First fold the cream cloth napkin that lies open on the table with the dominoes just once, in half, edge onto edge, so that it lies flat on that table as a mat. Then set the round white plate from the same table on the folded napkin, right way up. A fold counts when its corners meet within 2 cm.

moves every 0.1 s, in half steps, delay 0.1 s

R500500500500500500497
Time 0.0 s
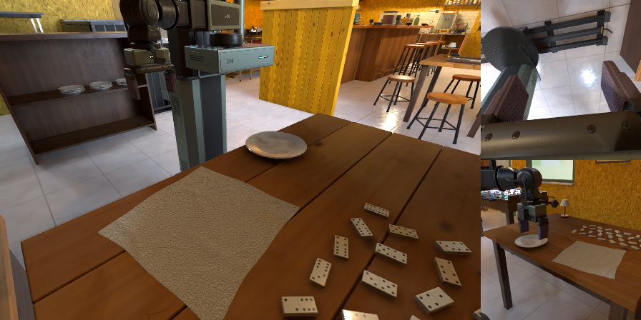C530 R439541410500600500428500431094e447492434

R500500489
R497500473500498500490
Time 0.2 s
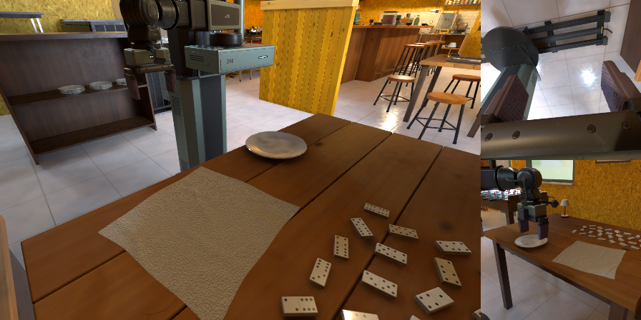C530 R439541410500600500428500431094e447492434

R495500449500496500500
R494500428500494500491
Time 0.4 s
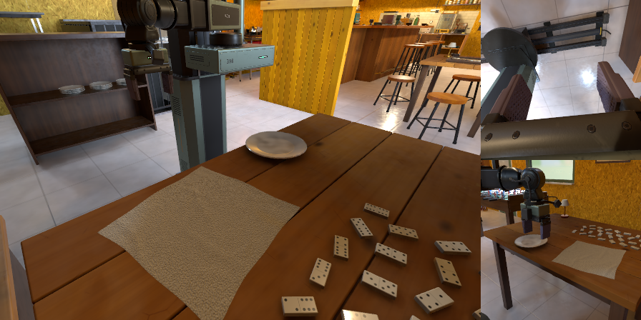C530 R438541406500600500429500430084e447492431

R494500411500494500500
R492500399500492500492
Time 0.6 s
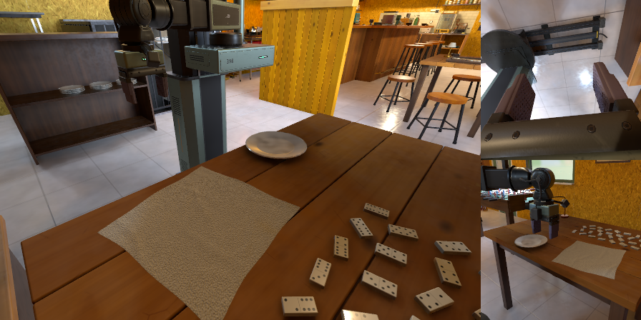C530 R438541397500600500430500428075e446492423

R492500395500492500500
R492500395498492499492
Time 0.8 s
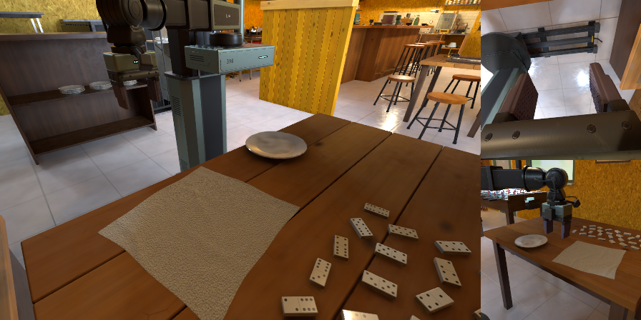C530 R437541385500600501433500426067e445492412

R492500395498492499500
R492500395500492500491
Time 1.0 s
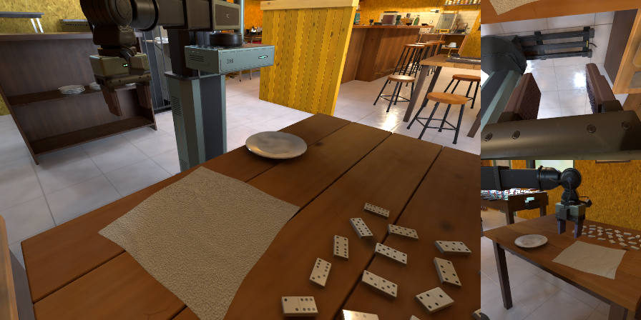C530 R436541374500600500435500424059e443492400

R492500393500492500500
R492500395498492499493
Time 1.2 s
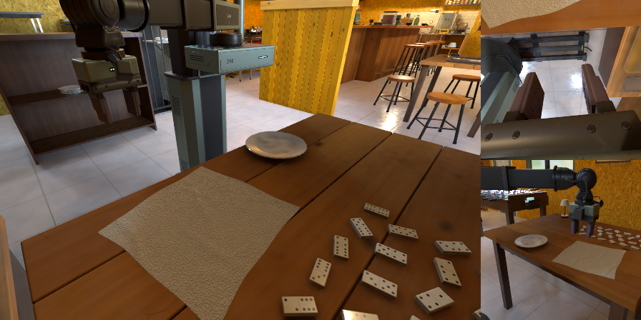C530 R435541362500600501437501422050e442492388

R492500399498494499500
R493500408497494501497
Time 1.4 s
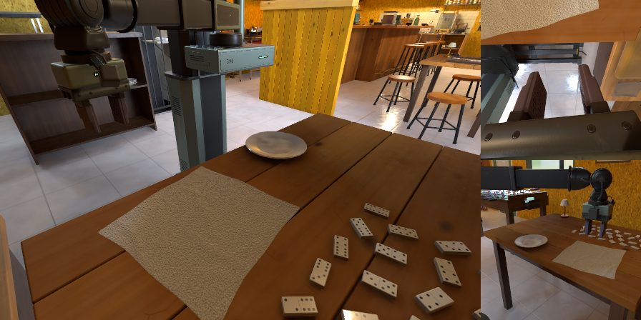C530 R434541350500600501440501420043e441492376

R493500425499494502500
R496500447500496500500
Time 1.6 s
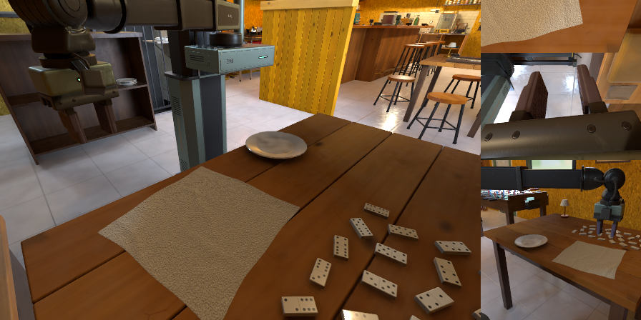C530 R434541340500600500442500419040e440492366

R498500471
R499500491
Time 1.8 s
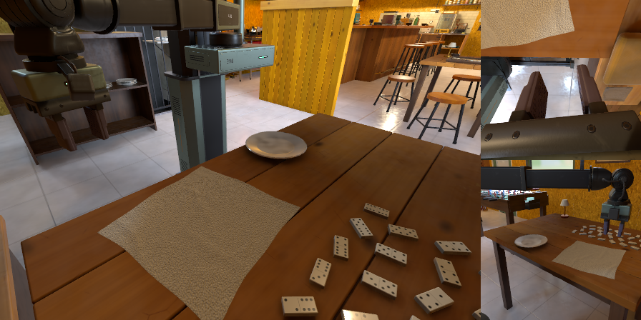C530 R433541335500600501443501418040e439492360

hold
R500500500
hold
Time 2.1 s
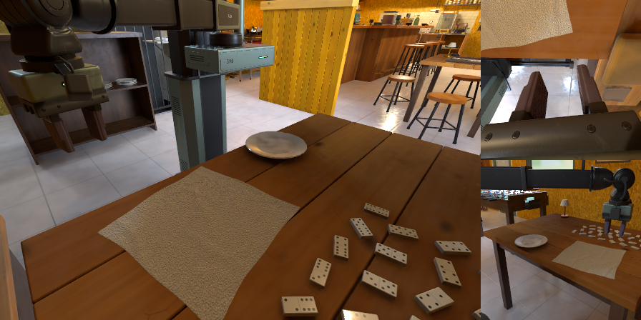C530 R433541335500600500443500418040e439492359

R500504500
R500512500e500512500
R500524500e500524500
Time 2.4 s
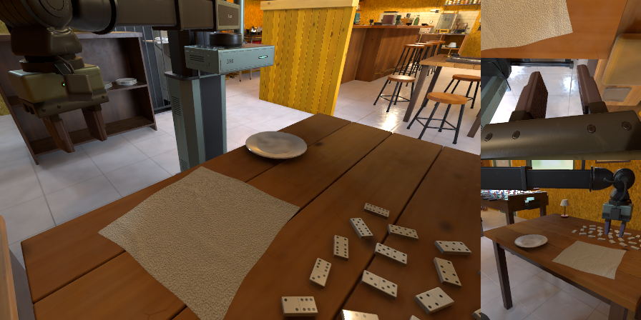C530 R433541335500600500443500418040e439492359

R500538500e500536500
R500548500e500542500
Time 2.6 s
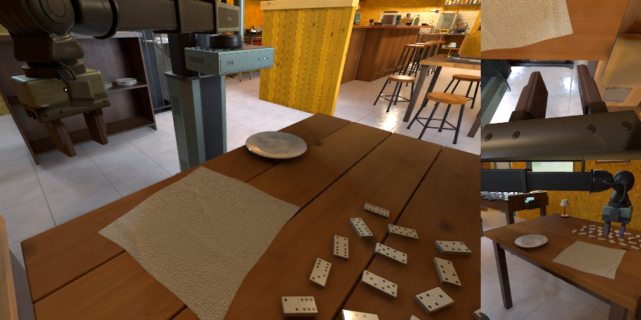C530 R433544335500600500443500418040e439495359

R500556500e500544500
R500556500e500542500
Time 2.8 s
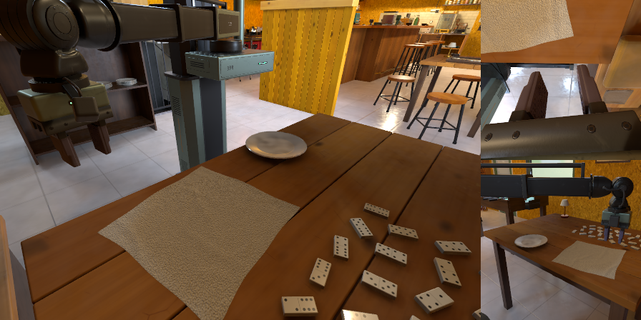C530 R433549335500600500443500418040e439500359

R500556500e500542500
R500556500e500542500
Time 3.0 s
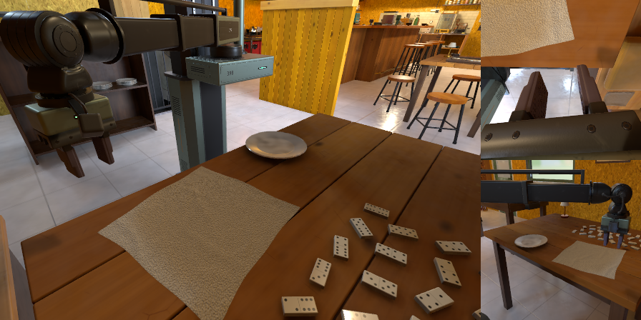C530 R433554335500600500443500418040e439505359

R500556500e500542500
R500556500e500542500
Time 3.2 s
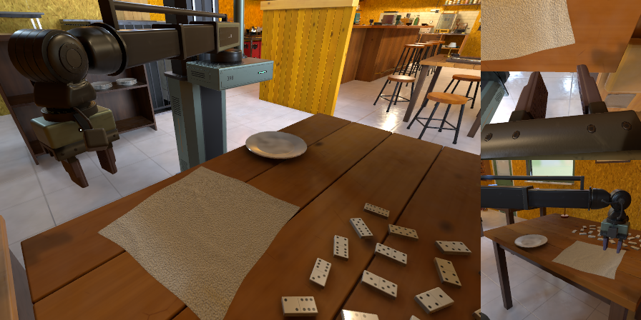C530 R433559335500600500443500418040e439510359

R500556500e500542500
R500556500e500542500
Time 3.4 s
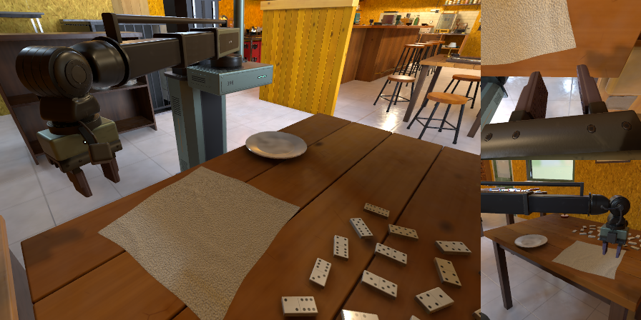C530 R433564335500600500443500418040e439515359

R500554500e500542500
R500556500e500542500
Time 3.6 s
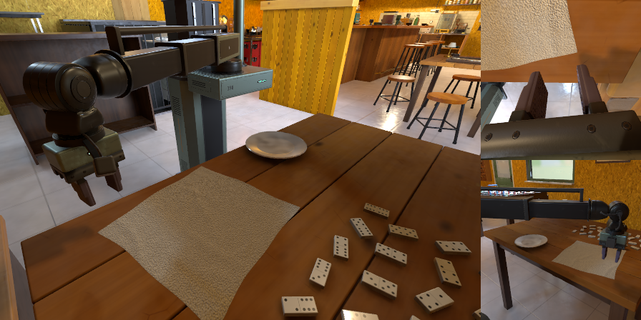C530 R433569335500600500443500418040e439520359

R500556500e500542500
R500552500e500542500
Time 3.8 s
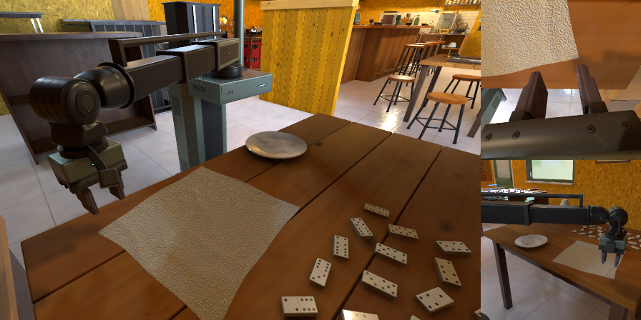C530 R433574335500600500443500418040e439525359

R500542500e500542500
R500528500e500528500
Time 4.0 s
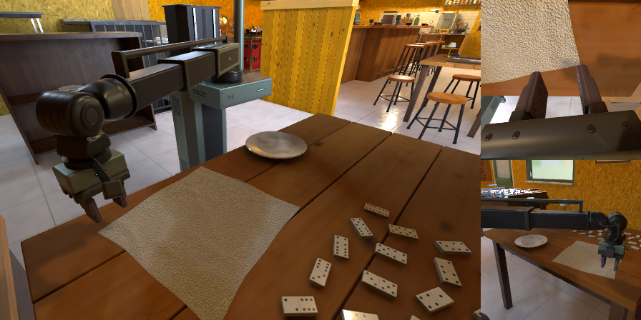C530 R433579335500600500443500418040e439530359

hold
hold
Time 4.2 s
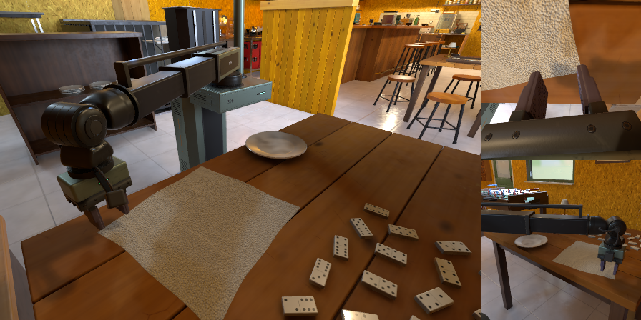C530 R433582335500600500443500418040e439533359

hold
hold
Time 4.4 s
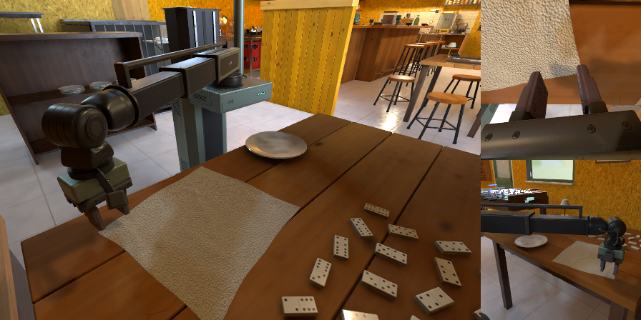C530 R433582335500600500443500418040e439533359

R500502500
R500510500e500510500
R500524500e500524500
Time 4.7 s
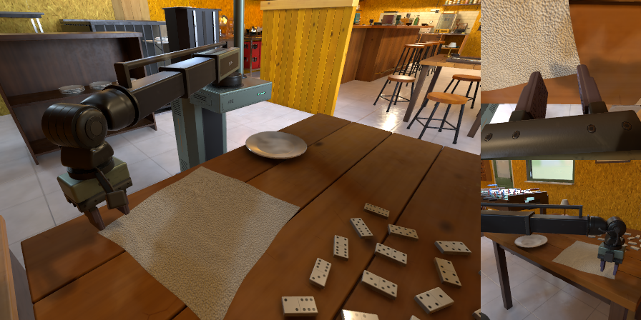C530 R433582335500600500443500418040e439534359

R500532500e500532500
R500528500e500528500
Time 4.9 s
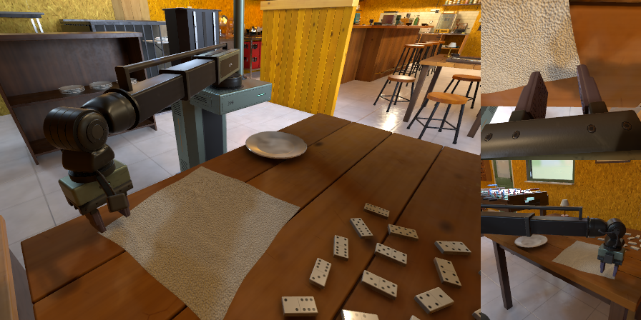C530 R433585335500600500443500418040e439536359

hold
hold
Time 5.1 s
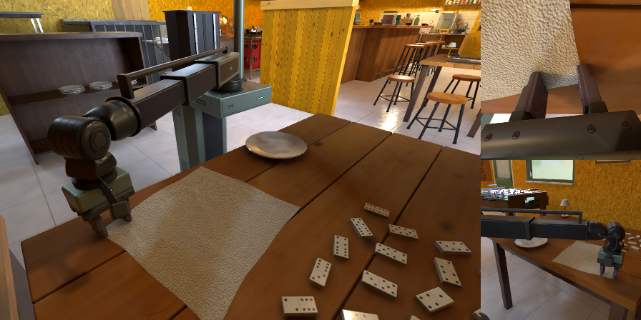C530 R433588335500600500443500418040e439539359

R501502498500500500490
R502502501
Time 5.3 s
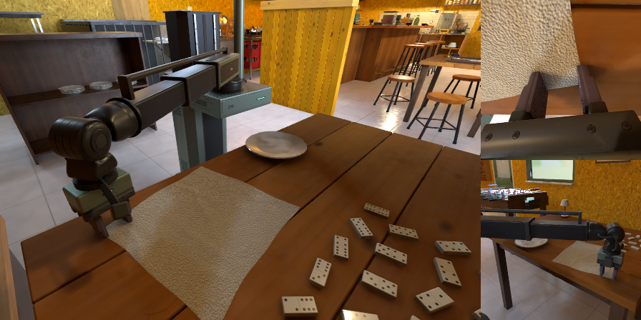C530 R433588335500600500443500418040e439539359

R505502504500498500490
R505502508
